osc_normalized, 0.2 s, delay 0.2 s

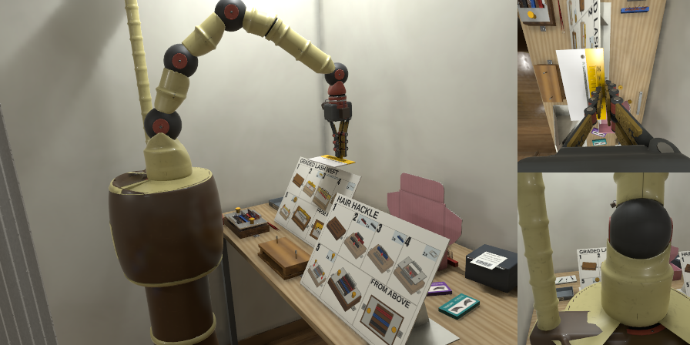R 653 -62 328, 1 0 -100, 97 26 1, 5. Base. Camera 93 -1473 662, 17 95 -25, 98 -20 -9

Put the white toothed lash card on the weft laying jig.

[-0.267, -0.151, -0.201, 0.005, 0.004, -0.017, 1.00, 0.000, 0.000, 0.000]
